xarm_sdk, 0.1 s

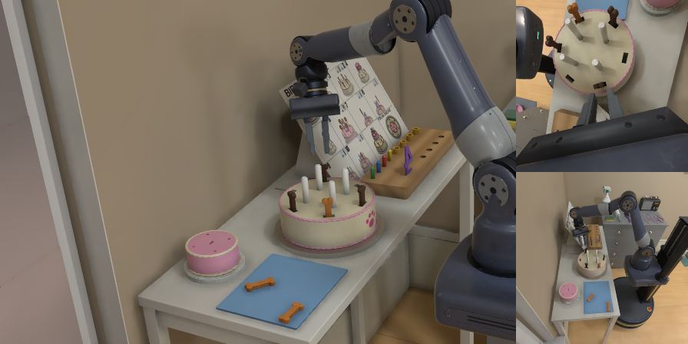R 514 -78 993, -20 31 -93, 89 45 -4, 21. Base. Camera -323 1450 1740, 50 -76 -41, -85 -51 -11
arm.set_servo_cartesian([514.3, -77.9, 992.6, -177.3, -21.6, 115.7])
arm.set_gripper_position(165)
base.move(0.0, 0.0, 0.0)

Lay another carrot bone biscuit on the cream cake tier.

arm.set_servo_cartesian([514.9, -48.4, 1021.2, -173.2, -18.3, 109.3])
